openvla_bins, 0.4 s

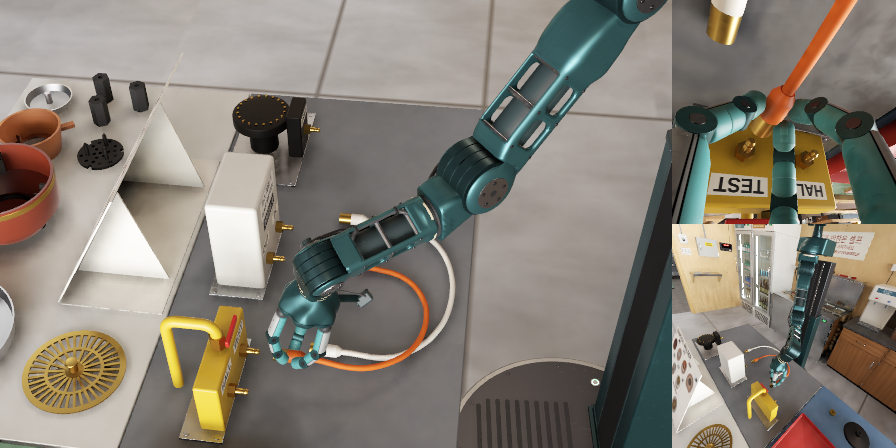R -70 208 1524, -27 79 54, -19 51 -84, 16, tips 0 -25 156, 10 6 153, -10 6 154. Base. Camera 2070, -3 -72 -69

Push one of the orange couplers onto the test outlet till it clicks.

128 128 128 128 128 128 2 128 128 128 128 128 128 128 128 128 128 128 128
